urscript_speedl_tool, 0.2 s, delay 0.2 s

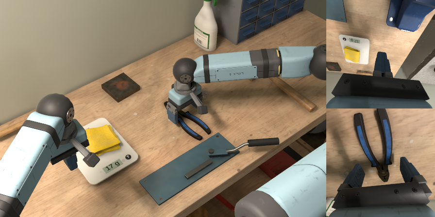R 49 993 953, 0 100 0, -77 0 -64, 90. L -240 808 613, 0 100 0, -80 0 -60, 0. Camera 1035, -2 72 70, 100 2 0

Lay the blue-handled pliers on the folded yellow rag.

speedl(in_tool([0.000, 0.001, 0.045, 0.00, 0.00, 0.00]), a=5) # right
rq_move(12) # right
speedl(in_tool([0.000, 0.000, 0.000, 0.00, 0.00, 0.00]), a=5) # left
rq_move(255) # left
